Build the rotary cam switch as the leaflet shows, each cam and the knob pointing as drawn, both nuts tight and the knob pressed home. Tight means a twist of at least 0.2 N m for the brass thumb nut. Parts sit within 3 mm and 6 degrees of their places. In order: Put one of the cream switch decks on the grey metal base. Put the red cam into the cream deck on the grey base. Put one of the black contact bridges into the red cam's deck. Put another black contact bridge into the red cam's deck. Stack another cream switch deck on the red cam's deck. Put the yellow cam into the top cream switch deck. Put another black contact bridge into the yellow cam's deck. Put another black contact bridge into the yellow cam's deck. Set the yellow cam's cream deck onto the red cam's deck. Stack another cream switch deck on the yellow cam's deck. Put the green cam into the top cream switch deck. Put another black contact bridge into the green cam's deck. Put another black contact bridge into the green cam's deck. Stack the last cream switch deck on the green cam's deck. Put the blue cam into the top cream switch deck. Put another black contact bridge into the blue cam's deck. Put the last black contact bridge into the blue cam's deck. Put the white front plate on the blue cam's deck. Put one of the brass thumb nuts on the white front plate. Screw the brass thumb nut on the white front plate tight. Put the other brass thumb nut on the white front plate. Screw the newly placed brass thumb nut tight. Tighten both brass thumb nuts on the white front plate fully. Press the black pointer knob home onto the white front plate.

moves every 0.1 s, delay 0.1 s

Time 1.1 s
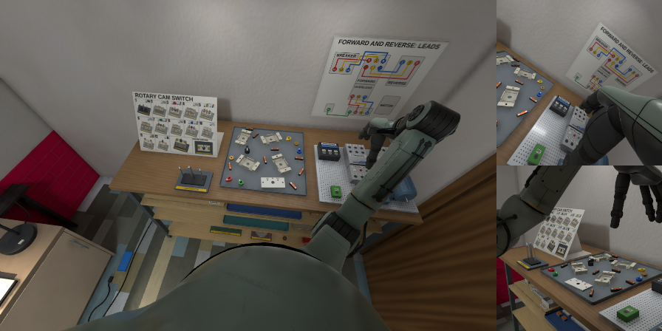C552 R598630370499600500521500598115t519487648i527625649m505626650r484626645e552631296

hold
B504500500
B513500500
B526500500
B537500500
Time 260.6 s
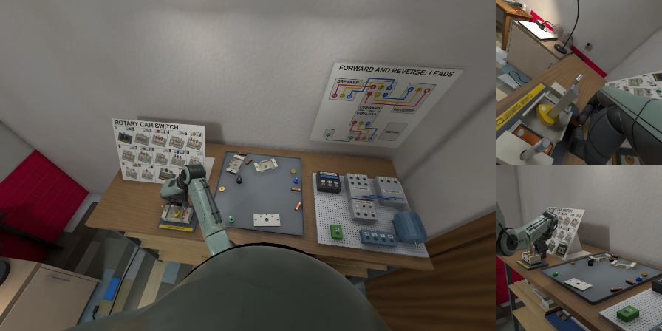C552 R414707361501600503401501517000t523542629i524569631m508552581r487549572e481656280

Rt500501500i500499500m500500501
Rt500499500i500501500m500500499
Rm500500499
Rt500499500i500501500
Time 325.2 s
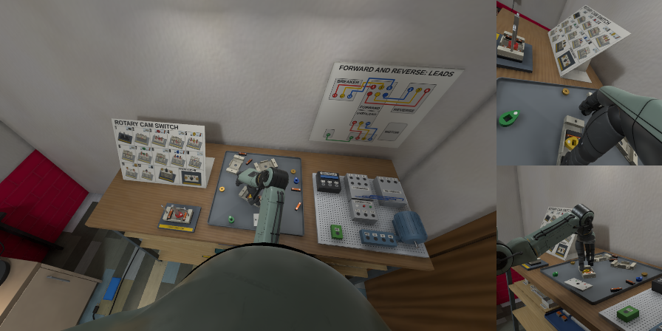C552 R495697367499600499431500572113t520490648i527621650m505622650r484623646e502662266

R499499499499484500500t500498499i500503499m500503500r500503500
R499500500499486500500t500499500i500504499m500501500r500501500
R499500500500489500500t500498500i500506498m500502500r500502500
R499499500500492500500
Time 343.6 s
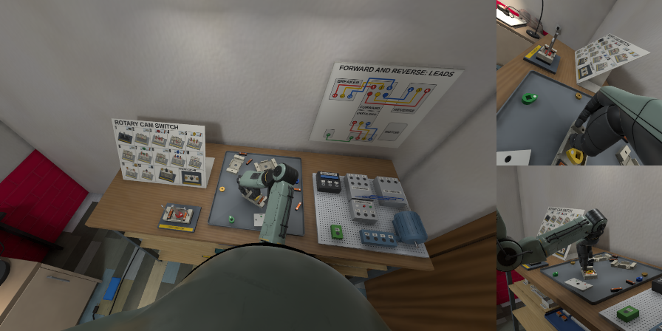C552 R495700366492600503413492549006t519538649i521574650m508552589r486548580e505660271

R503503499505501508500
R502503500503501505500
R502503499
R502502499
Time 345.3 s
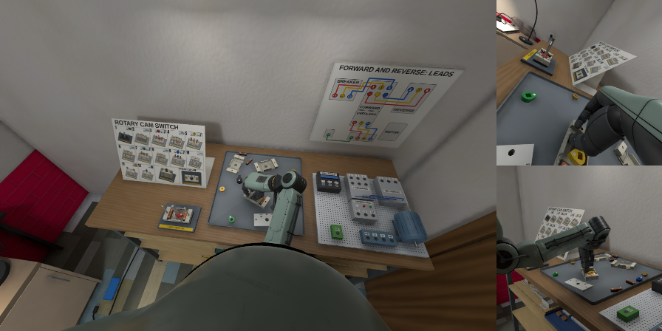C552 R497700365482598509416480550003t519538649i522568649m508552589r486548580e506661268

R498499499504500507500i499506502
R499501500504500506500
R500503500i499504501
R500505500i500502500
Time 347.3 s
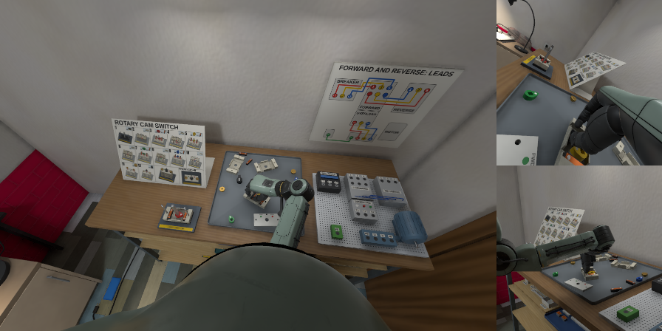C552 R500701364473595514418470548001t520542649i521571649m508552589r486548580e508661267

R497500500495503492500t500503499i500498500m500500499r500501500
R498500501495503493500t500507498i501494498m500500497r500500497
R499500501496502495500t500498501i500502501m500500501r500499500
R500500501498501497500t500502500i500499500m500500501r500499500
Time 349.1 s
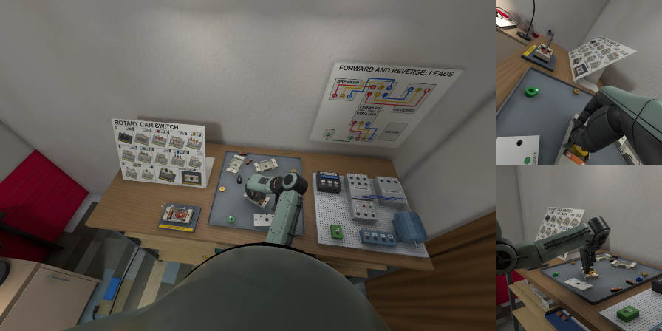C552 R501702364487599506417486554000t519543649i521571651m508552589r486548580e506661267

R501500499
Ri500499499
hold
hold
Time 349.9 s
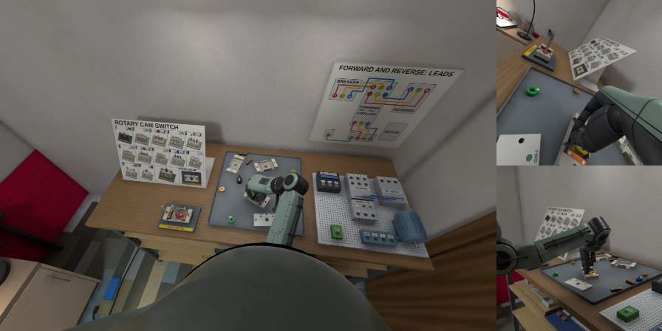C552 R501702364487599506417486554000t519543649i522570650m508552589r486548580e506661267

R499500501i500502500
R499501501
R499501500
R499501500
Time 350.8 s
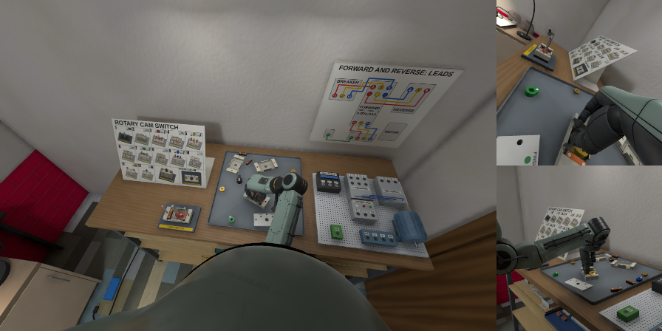C552 R500703364487599506417486554002t519541648i522572650m508552589r486548580e506661268

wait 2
Rt500503501i500496501
hold
Ri500495500
Rt500501500
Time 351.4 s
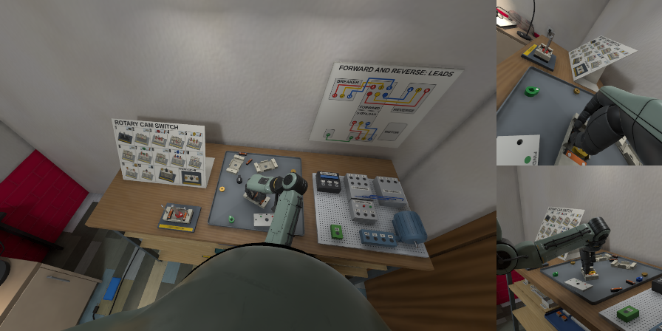C552 R500703364487599506417486554000t519542649i521570651m508552589r486548580e506661268

Rt500505499i501493498m500500499r500500499
Rt501507498i502491497m500500496r500500496
hold
Rt501508498i501492498m500500496r500500496
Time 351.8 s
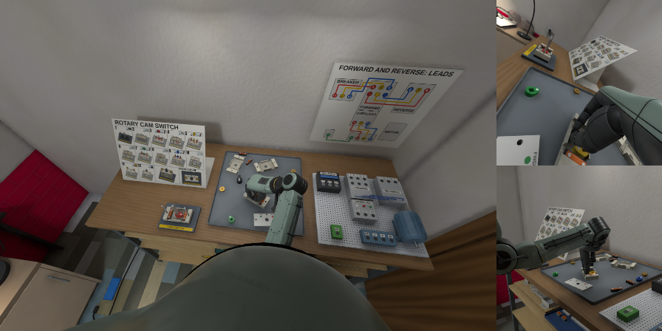C552 R500703364487599506417486554000t519542649i522568651m508552588r486548578e506661268

Rm500500496r500500497
Rm500500496r500500497
Rm500500496r500501497
hold
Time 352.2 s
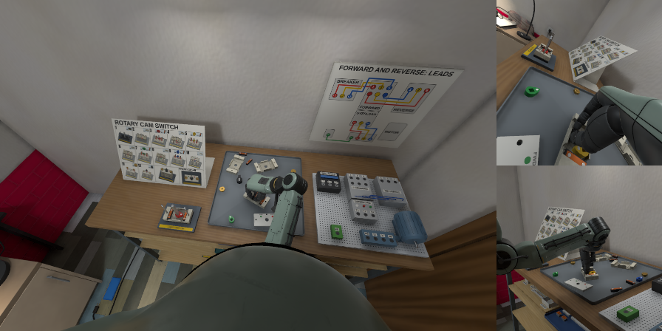C552 R500703364487599507417486554000t519543649i522568651m508553582r486548574e506661268

Rm500500497r500501497
hold
hold
R500500500m500501499r500501499
R500499500
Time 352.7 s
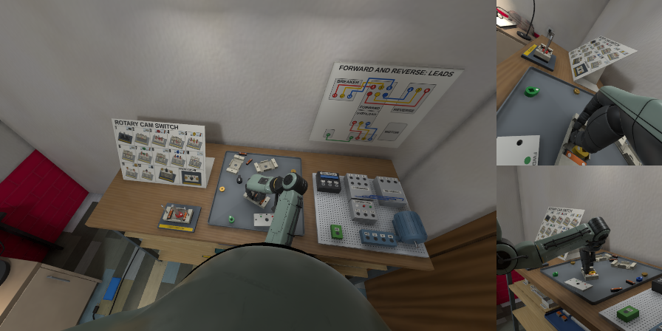C552 R500702364487599507417486554000t519543649i522568651m508553579r486550570e506661268

R500498500
R500496500
R500495500
R500494500i501495499
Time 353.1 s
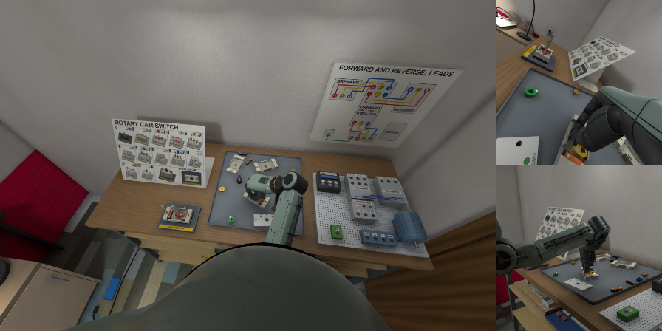C552 R500701364487599507417486554000t520547648i522562650m508553578r486550569e506661267

R500493500t500503499
R500493500
R500493500t500504499i500496499
R500494500
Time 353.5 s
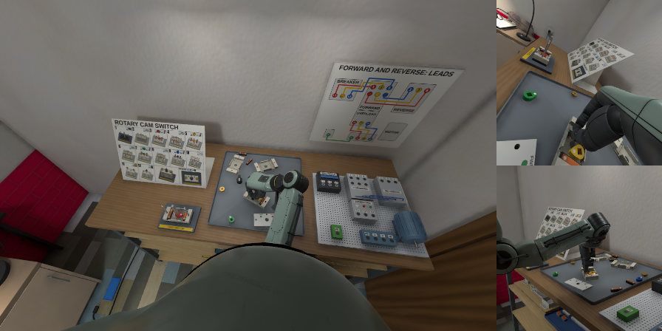C552 R500698364487599507417486554000t520548648i523561650m508553578r486550569e506661268

R500495501
R500496501
hold
hold
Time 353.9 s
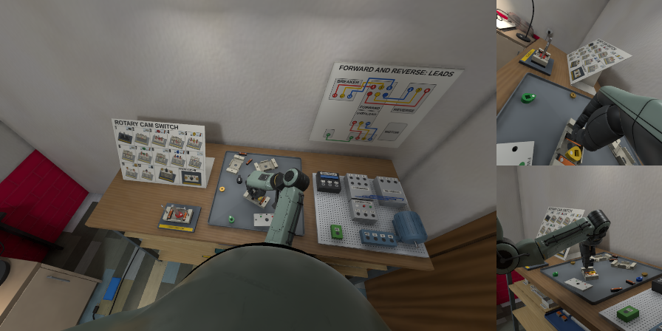C552 R500696364487599507417486554000t520548648i523560650m508554578r486550569e507661268

hold
R498499501500500499500t500503499i500497499m500500501r500500501
R495499503499500498500t500501500i500501500m500499505r500499504
R494500503498500497500t500496500i499508500m500498509r500498508
R495501503497500496500t500498501i499506501m500499509r500498508
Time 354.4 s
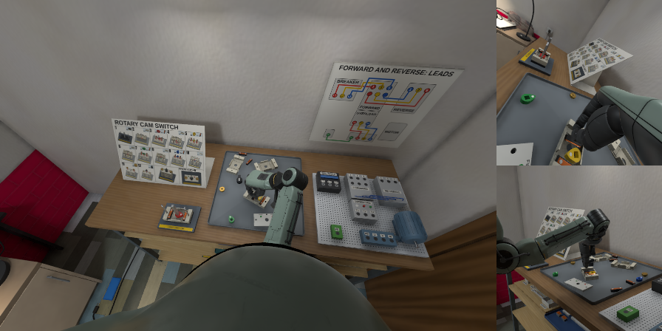C552 R499696365489599505417488554000t520548648i523561650m508553581r486550572e506661269

R496501503498500496500t500495501i499508501m500500507r500499506
R496502503498500497500t500498500i500503500r500500503
R496503502498500497500t500495500i499505499
R496504502498500497500t500499500i500501500
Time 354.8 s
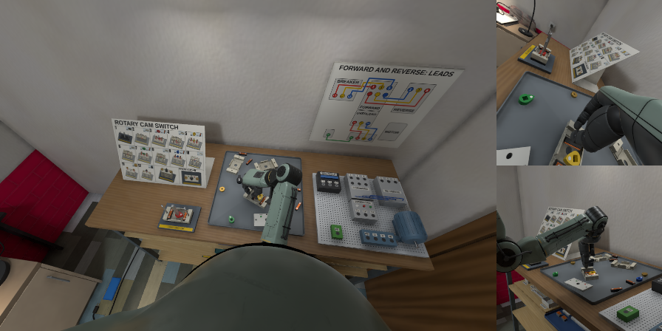C552 R498697366495600502416495554000t519544648i522569650m508552589r486548579e505660272

R495504503499500498500t500497500i499503500
R495504503499500498500t500498500i500502500
R495503503t500494500i499506500
R495502504t500499500i500502500
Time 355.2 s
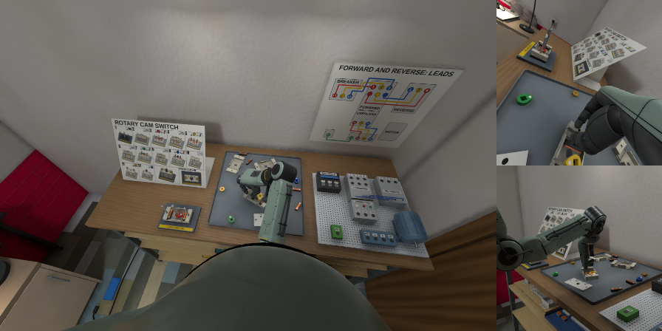C552 R496699367498600500416499554002t519541648i521571650m508552590r486548579e505660272

R495501504500500499500t500496500i499504500
R496501503t500495500i499505500
Rt500491500i499509500
R499501500t500489500i499511500
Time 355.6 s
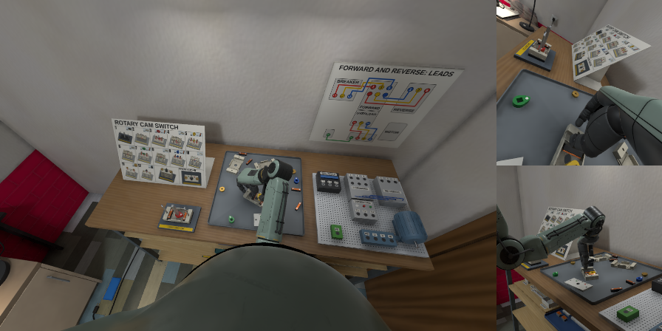C552 R494699369499600499416500554011t519535649i520578650m508552590r486548579e504660274

Rt500488500i499511500
R500500500499500500500t500488500i499511500
Rt500488500i499511500
Rt500489500i500511500
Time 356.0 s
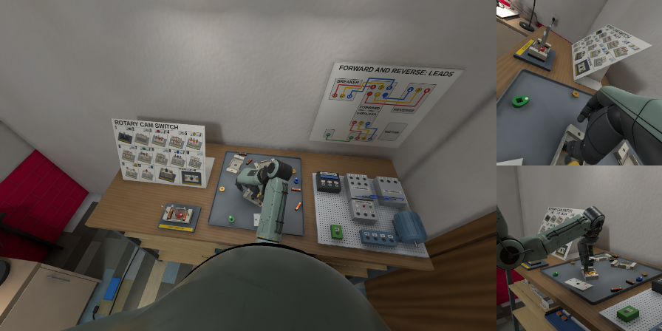C552 R494700369499600499416500554029t519523649i519590650m508552590r486548579e504660274

Rt500490500i500510500
hold
hold
hold
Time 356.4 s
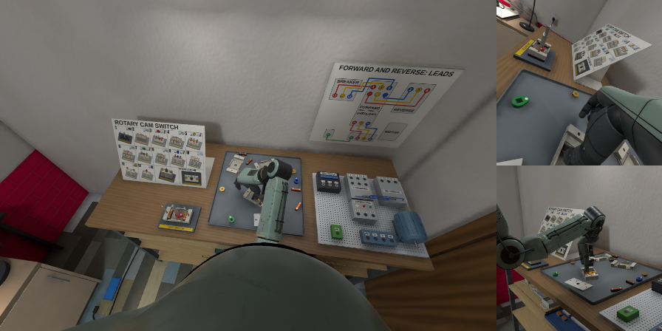C552 R494700369499600498416500554049t519510649i519603650m508552590r486548579e504660274

hold
R500501499
hold
R500501500
hold
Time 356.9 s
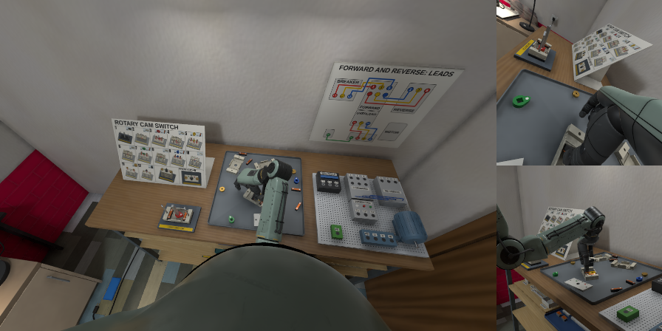C552 R494700368499600498416500554049t519509649i519603650m508552590r486548579e504660274

R500501500
hold
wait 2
R501501500
R501503499
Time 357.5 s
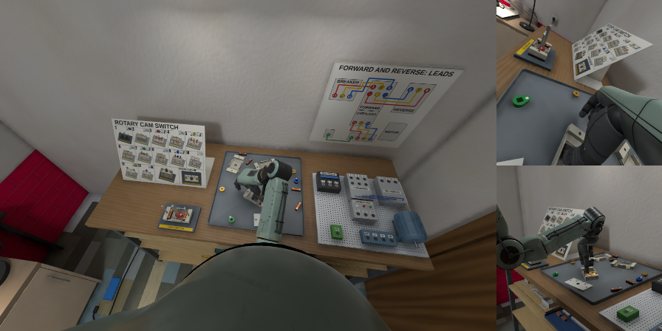C552 R494700368499600498416500554049t519509649i519603650m508552590r486548579e504660274

R501504499
R501505500
R500505500
R500504500
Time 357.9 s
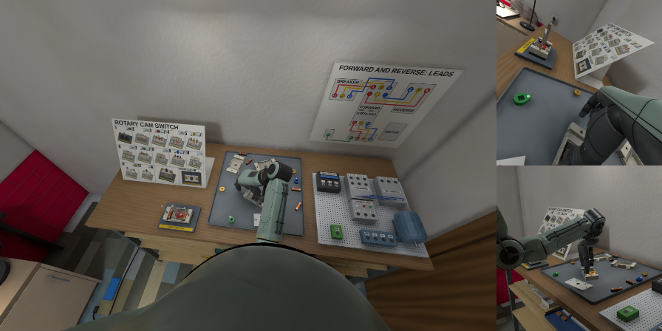C552 R494702368499600498416500554049t519509649i519603650m508552590r486548579e504660273

R499503501
hold
R499500502
R498500503
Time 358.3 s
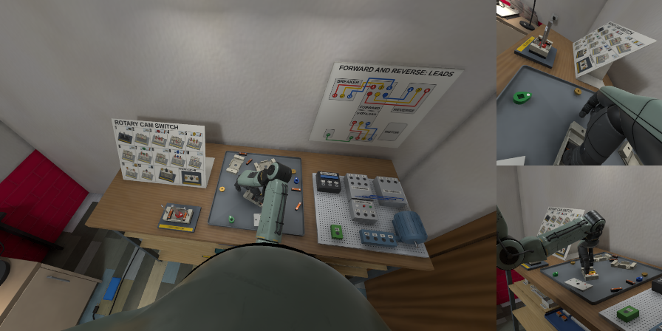C552 R494703368499600498416500554049t519509649i519603650m508552590r486548579e504660273

R498500504
R498500504
R498500503
R499500502
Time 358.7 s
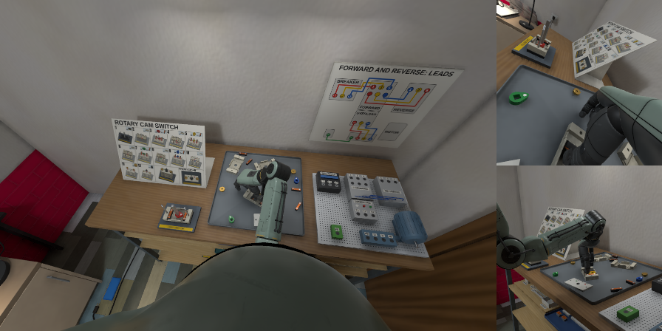C552 R493703370499600498416500554049t519509649i519603650m508552590r486548579e504659275

R499500502
hold
hold
hold
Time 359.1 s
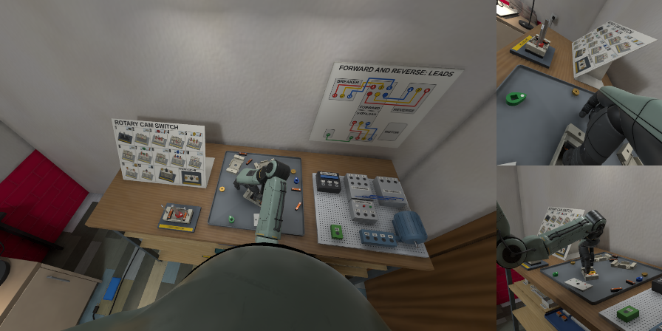C552 R493703371499600498416500554050t519509649i519603650m508552590r486548579e504659275

R500500501
R499500501
R498500502t500501500
R498499502
R498499502
R498499502
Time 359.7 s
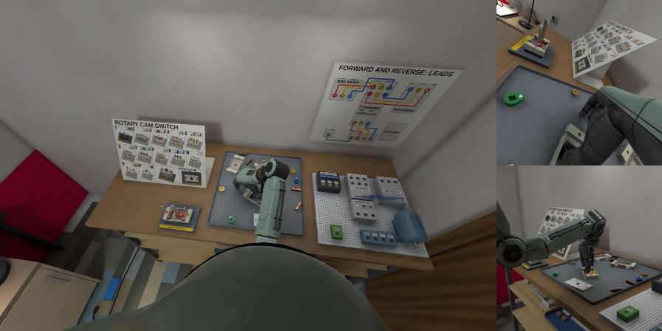C552 R492703372499600498416500554051t519508649i519603650m508552590r486548579e504659276

R498498502t501502500
R498498502
R499499502
R499499501t500502500
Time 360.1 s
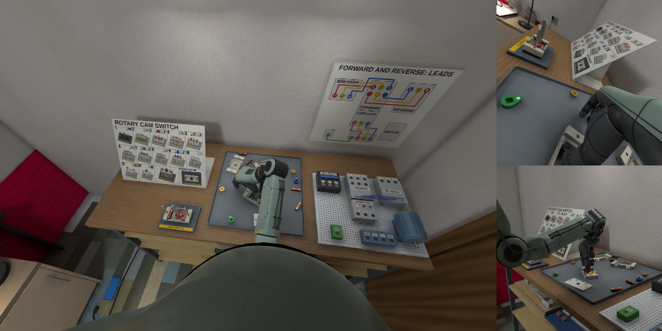C552 R491703372499600498416500554050t520508649i519603650m508552590r486548579e504659277

hold
Rt499500500
R500500500
Rt500499500
hold
R500500500500497500500
